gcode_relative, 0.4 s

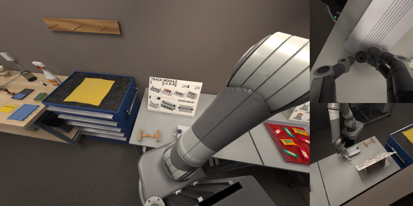R 154 -328 85, 0 0 -100, 100 9 0, 34, tips 0 -30 176, 30 27 178, 0 28 178, -30 124 157. Base. Camera 11 131 787, 59 -21 -78, -34 -94 0

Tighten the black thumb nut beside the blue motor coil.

G91 G1 X6.6 Y4.9 Z-0.2 A0.0 B0.0 C46.1 S34.4
